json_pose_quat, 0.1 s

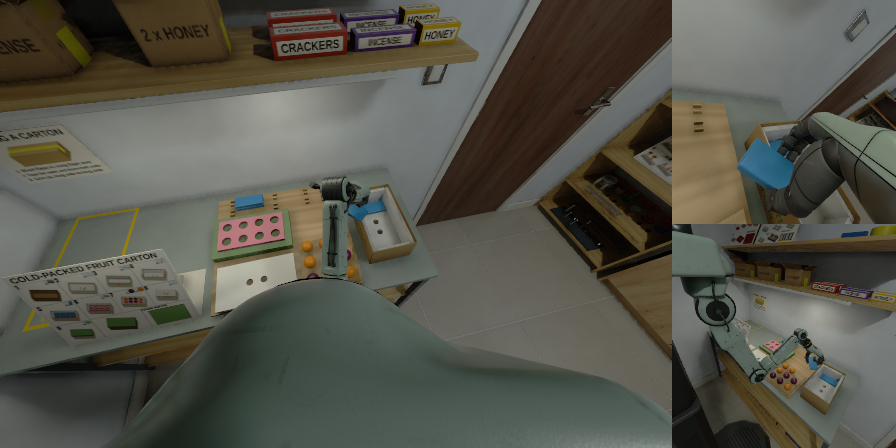R 601 -180 175, 1 -1 -100, 66 -75 2, 52, tips 20 19 149, 30 90 150, 9 90 150, -13 49 75. Base. Head -12 57. Camera 99 -14 871, 53 -11 -84, -20 -98 0
{"arm": {"position": [0.601, -0.180, 0.175], "rotation": [0.008, 0.936, 0.352, 0.002], "gripper": 0.052, "thumb": [0.020, 0.019, 0.149], "index": [0.030, 0.090, 0.150], "middle": [0.009, 0.090, 0.150], "ring": [-0.013, 0.049, 0.075]}, "base": [0.000, 0.000, 0.000], "head": [-0.203, 1.000]}

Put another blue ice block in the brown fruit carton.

{"arm": {"position": [0.586, -0.202, 0.176], "rotation": [0.008, 0.907, 0.420, 0.003], "gripper": 0.037, "thumb": [0.021, 0.027, 0.148], "index": [0.030, 0.084, 0.149], "middle": [0.008, 0.087, 0.149], "ring": [-0.013, 0.049, 0.072]}, "head": [-0.205, 0.999]}
